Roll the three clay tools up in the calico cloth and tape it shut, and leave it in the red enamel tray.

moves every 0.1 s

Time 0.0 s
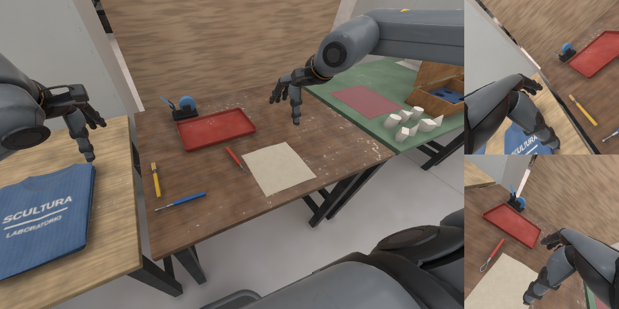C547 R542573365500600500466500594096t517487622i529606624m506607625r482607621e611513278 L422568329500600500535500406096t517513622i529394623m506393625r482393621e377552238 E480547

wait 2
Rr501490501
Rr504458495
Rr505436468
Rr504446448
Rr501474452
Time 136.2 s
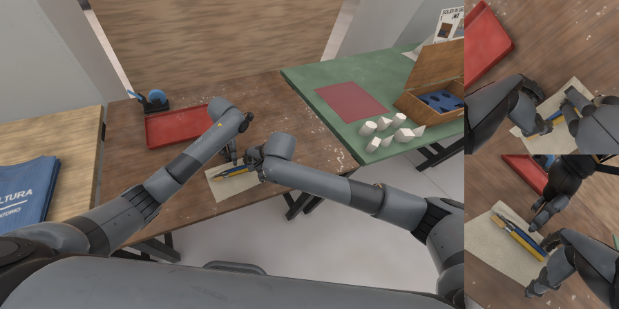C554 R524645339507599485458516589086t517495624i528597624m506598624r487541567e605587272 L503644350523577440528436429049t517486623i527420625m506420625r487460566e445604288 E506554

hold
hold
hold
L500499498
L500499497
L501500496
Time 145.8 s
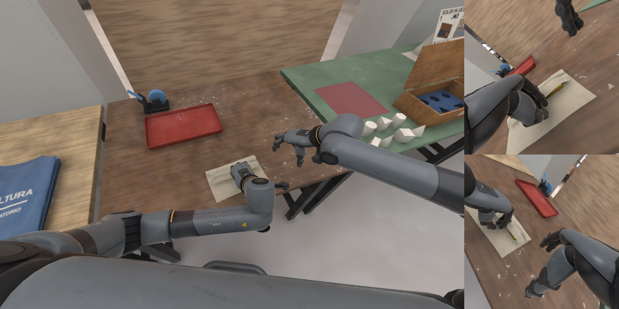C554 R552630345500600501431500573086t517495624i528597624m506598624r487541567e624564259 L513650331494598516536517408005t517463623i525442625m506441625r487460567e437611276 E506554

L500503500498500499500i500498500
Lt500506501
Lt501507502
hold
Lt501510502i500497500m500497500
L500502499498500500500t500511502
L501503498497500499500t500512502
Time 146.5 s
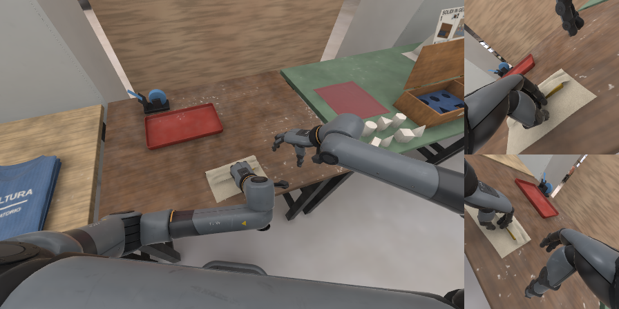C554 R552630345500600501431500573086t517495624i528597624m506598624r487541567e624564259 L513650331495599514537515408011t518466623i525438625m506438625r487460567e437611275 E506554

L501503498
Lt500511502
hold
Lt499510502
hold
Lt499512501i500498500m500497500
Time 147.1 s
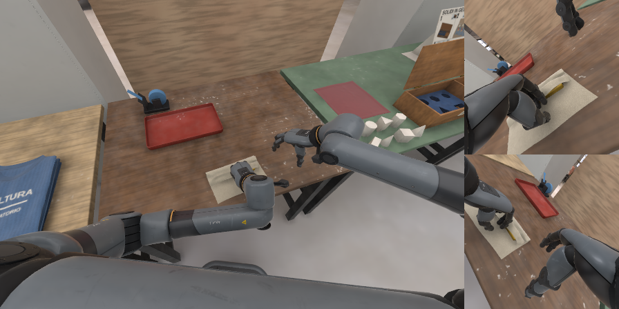C554 R552630345500600501431500573086t517495624i528597624m506598624r487541567e624564259 L513650331496599513537513408015t518469624i525437625m506438625r487460567e437611275 E506554

L500504498499500500500t499512501
L500504498498500500500t498512501i500498500
Lt498511501
hold
hold
hold
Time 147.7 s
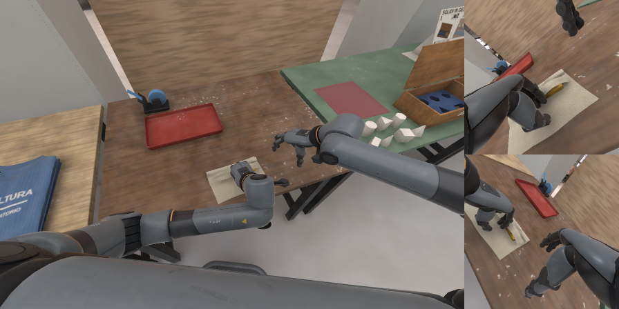C554 R552630345500600501431500573086t517495624i528597624m506598624r487541567e624564259 L513650331497599512537512408022t517473623i525435625m506435624r487460567e437611275 E506554

L499504497499500500500t499511501i500497500m500497500
L500504497498500500500m500496500
hold
L500504498m500497501e498499502
hold
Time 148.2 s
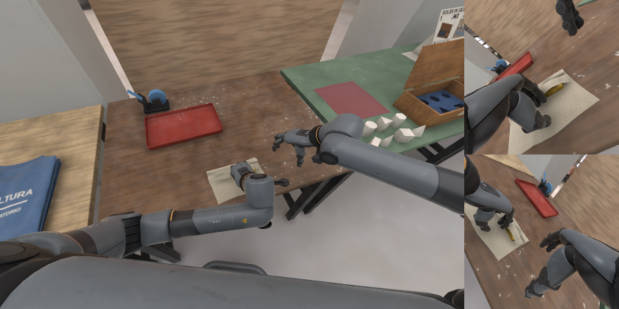C554 R552630345500600501431500573086t517495624i528597624m506598624r487541567e624564259 L513650330497599510537510408027t517475623i525432625m506432624r487460567e437611275 E506554

hold
Lt500500501i500502499m500501499
Lt500497500i500503499m500502499r500500499
L500504498499501500500t500498500i500501500
L500504498t500501500i500498501m500499500
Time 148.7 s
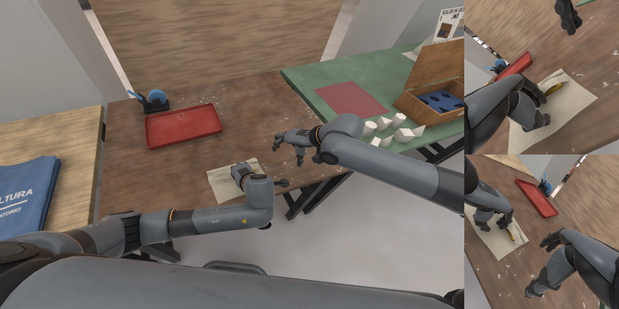C554 R552630345500600501431500573086t517495624i528597624m506598624r487541567e624564259 L513650329498600509536510407022t517472623i525434624m506433624r487460566e437611276 E506554

L499504500499500500500t500504501i500496501m500497501r500500501
Lr500500501
Lt500506501
L499503499500500501500i500499500m500499500
Lt500507501
hold
R500500499 L500503499t499508501m500499500
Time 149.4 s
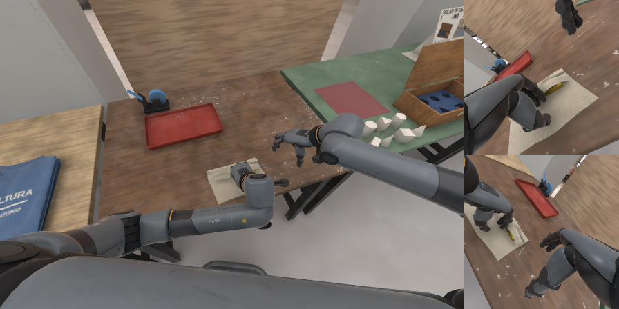C554 R552630345500600501431500573086t517495624i528597624m506598624r487541567e624564259 L513650329498600509537509407026t517473623i526430625m506430625r487460567e437611275 E506554

R500501495502501502500 L500498498t499509501
R499501490504502503500 L499492496
R496501486504503503500 L497487495502501501500t500504500
R495501485504503503500 L495487494503502501500t500497500
R497501490 L496492496
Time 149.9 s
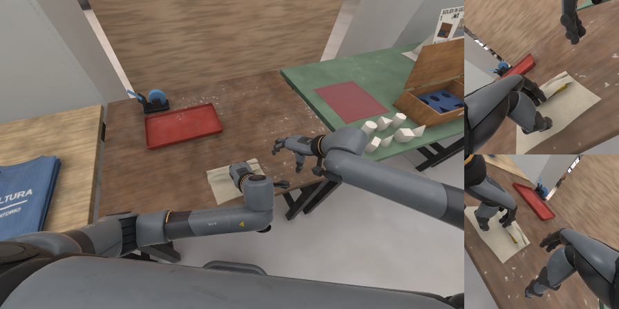C554 R550630339496600507435492575086t517495624i528597624m506598624r487541567e626565252 L512645327497599511535512407033t517480624i526430625m506429625r487460567e435611275 E506554

R498501497501500501500 Lt500496500m500501500
hold
hold
R497502494502502502500t500497499i500503500m500503500 L497495494503502501500t500501500i500498500m500498500
R495503487505503504500t500493499i501507500m500507500 L493490488505503501500t500507500i501492500m500492500
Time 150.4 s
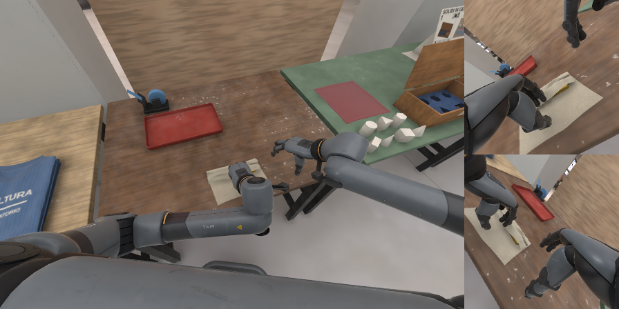C554 R549631337493599510436488576089t517494624i528599624m506600624r487541567e626566249 L511643325496599514533514407032t517477624i526429625m506429625r487460567e434611274 E506554

R493505484506503504500 L491489484506504501500t500513500i501487500m500487500
R492507484506504504500t500496499 L490490484507505502500t500517500i502484500m500483500e482496498
R490509485506504505500 L489493484507505502500t500518500i502482500m500482500e482495498
R490512486506504505500 L489495485506505502500t500518500i502482500m500482500e482496496
R489514487506504504500 L488498483506505502500t501516499i502483499m500482500e481496494
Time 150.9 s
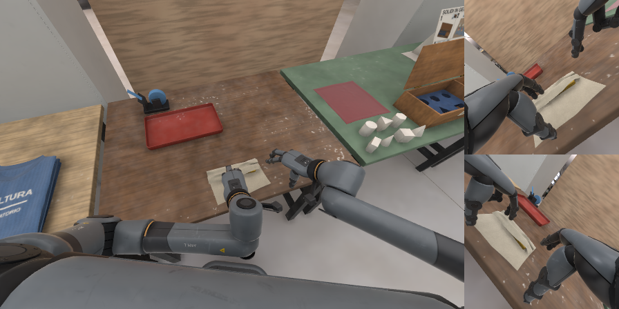C554 R544636330486597522443474578096t517489622i529604624m506605624r487541567e624577236 L505639317495596527524527407082t516502625i528403625m506404625r487460567e425609272 E506554

R490514487506504504500 L486501482507504502500t500512498e480495494
R491515489507504505500 L486505483507504501500
R491516491507504505500 L488509484507505502500
R493516493506504504500 L490512485506505502500
R495516494506504504500 L492514488506504501500
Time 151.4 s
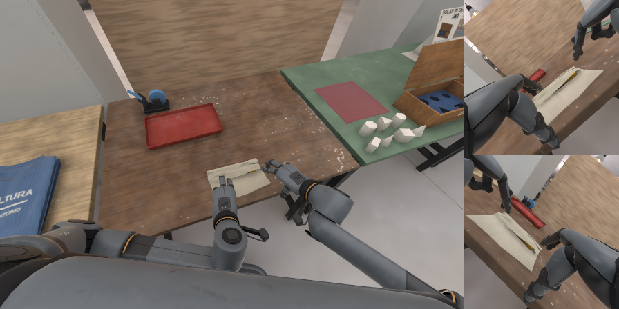C554 R540644325480592534452461578096t517489622i529604624m506605624r487541567e613593220 L498643309495592539515540409096t517511622i529396624m506395625r487460567e415606269 E506554

R496517495504503503500 L493516491505503501500
R496516496503502502500 L494517492503502501500
R496516496 L496517495
R497516497 L498517498e500500501
R498514498 L500515499500501500500
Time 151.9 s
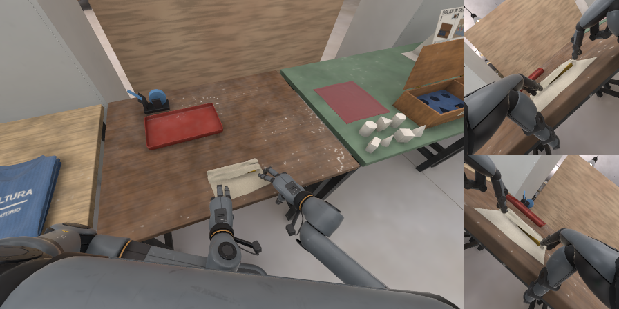C554 R538652323479590538455456578096t517489622i529604624m506605624r487541567e603600212 L496652306495590543512544411096t517511622i529396624m506395625r487460567e412606267 E506554

R498511499 L500513499
R499507499 L499508499
L500503499
hold
hold
hold
